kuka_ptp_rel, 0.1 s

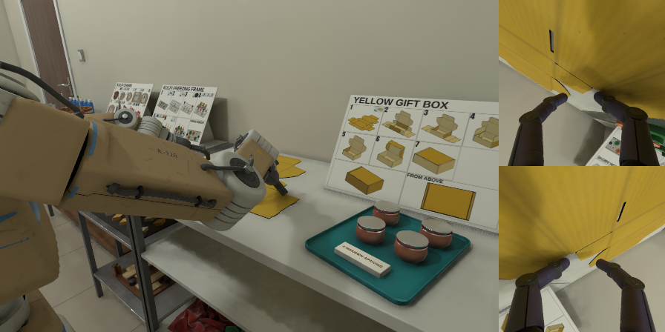R joints 61 11 -51 57 -28 -41 12, 685 -121 827, 74 20 -64, 19 85 49, 40, tips 0 -27 145, 0 30 147. L joints 62 23 -55 61 -30 -39 23, 693 232 827, 77 -8 -64, -32 81 -49, 41, tips 0 27 145, 0 -30 147. Torso joints 422. Base. Camera 4 -608 1178, 71 62 -33, 65 -76 -3

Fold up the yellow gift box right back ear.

R: PTP_REL {A1 -2.15, A2 2.27, A3 0.68, A4 5.63, A5 -1.23, A6 -2.29, A7 1.66}
R: GRIP(49.5)
L: PTP_REL {A1 -1.76, A2 1.33, A3 0.45, A4 5.19, A5 -0.84, A6 -2.91, A7 1.87}
L: GRIP(49.4)
L: SET_thumb({thumb_x 0.0, thumb_y 1.3, thumb_z 0.2})
